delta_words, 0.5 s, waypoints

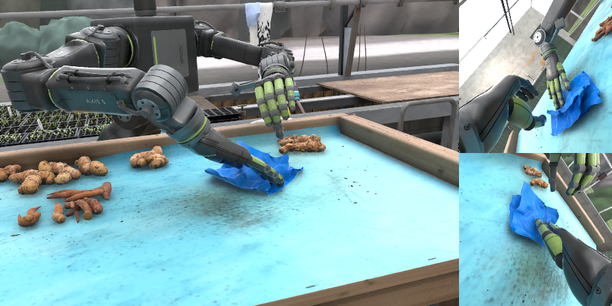R -20 290 634, 2 100 -8, 85 3 52, 30, tips 56 104 74, 26 142 98, 4 155 100, -17 142 101, -40 123 85. L 79 193 754, 12 73 -67, 32 61 72, 45, tips 15 -17 125, 20 -77 125, 4 -76 126, -12 -77 122, -28 -78 109. Camera 1181, -1 31 95, 100 5 0

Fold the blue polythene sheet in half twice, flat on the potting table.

R down 2 tipleft 1 close 1t500500500i500500501m501499502r500503496l500500500 L right 3 down 13 near 6 tipaway 0 close 21t501484498i500512499m500507499r500507500l500505500
